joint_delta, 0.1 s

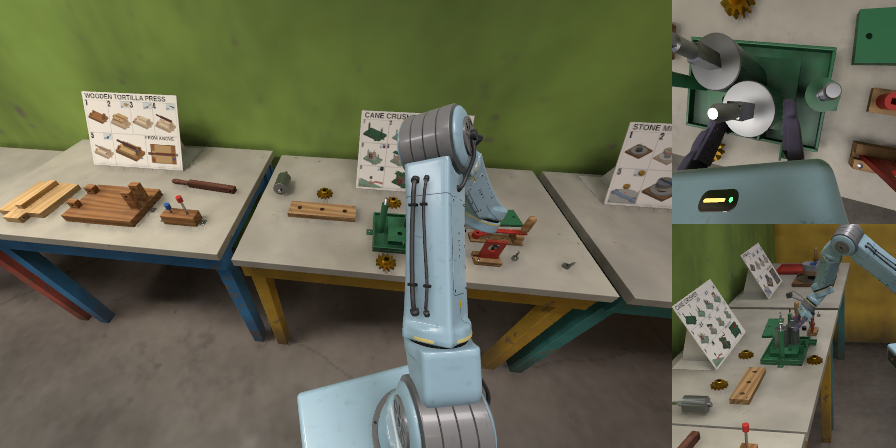R joints 8 45 -43 117 -55 -61 -110, 534 -292 103, 67 -1 -74, -3 -100 -1, 66. Torso joints 506. Base. Camera 19 166 695, 69 -16 -71, -22 -97 0

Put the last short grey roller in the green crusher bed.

R492447475564481491475505 B500500500
